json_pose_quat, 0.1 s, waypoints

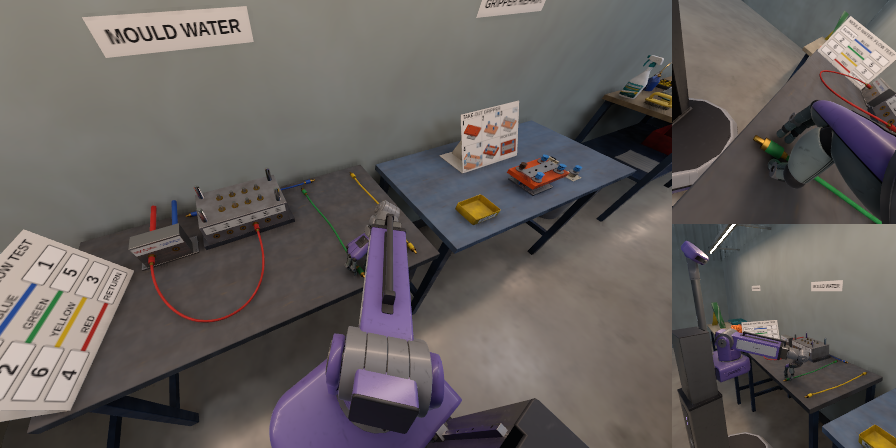R 356 -239 22, -12 5 -99, 14 99 4, 35, tips 15 23 122, 24 72 123, 6 72 123, -9 31 78, -18 32 70. Base. Camera 18 122 808, 53 -40 -75, -60 -80 0
{"arm": {"position": [0.356, -0.239, 0.022], "rotation": [0.063, -0.069, -0.995, -0.023], "gripper": 0.035, "thumb": [0.015, 0.023, 0.122], "index": [0.024, 0.072, 0.123], "middle": [0.006, 0.072, 0.123], "ring": [-0.009, 0.031, 0.078], "little": [-0.018, 0.032, 0.070]}, "base": [0.000, 0.000, 0.000]}

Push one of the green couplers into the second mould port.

{"arm": {"position": [0.356, -0.239, 0.013], "rotation": [0.062, -0.069, -0.995, -0.022], "gripper": 0.031, "thumb": [0.015, 0.026, 0.122], "index": [0.024, 0.070, 0.123], "middle": [0.006, 0.069, 0.123], "ring": [-0.009, 0.031, 0.077], "little": [-0.018, 0.032, 0.071]}}
